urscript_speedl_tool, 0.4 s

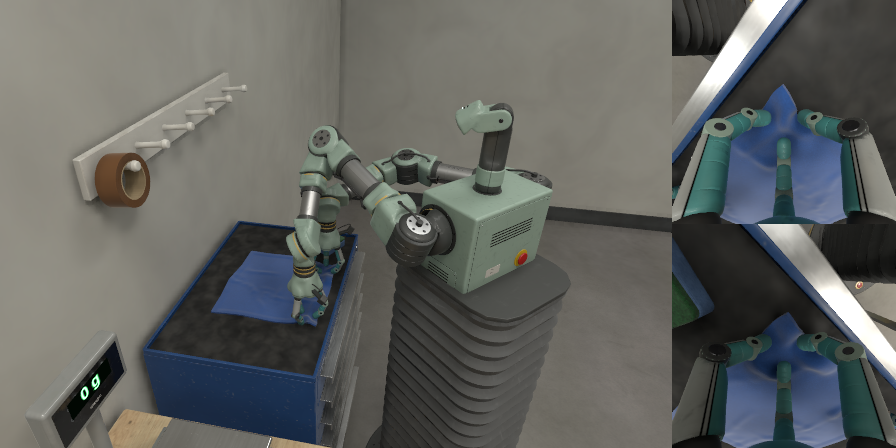R -19 902 1251, 0 100 0, 3 0 -100, 33, tips 0 -25 146, 22 13 145, -20 12 145. L -72 902 1023, 1 100 0, -44 0 -90, 35, tips 0 26 146, 22 -13 146, -21 -12 146. Camera 918, 1 51 86, 100 -1 0

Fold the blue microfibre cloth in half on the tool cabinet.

speedl(in_tool([-0.001, -0.001, 0.000, 0.00, 0.00, 0.00]), a=5) # right
rq_move(255) # right
set_thumb([0.000, 0.018, -0.002]) # right
set_index([-0.016, -0.009, -0.004]) # right
set_middle([0.017, -0.009, -0.004]) # right
speedl(in_tool([-0.002, -0.001, 0.001, 0.00, 0.00, 0.00]), a=5) # left
rq_move(255) # left
set_thumb([0.000, -0.017, -0.003]) # left
set_index([-0.018, 0.009, -0.004]) # left
set_middle([0.016, 0.011, -0.004]) # left
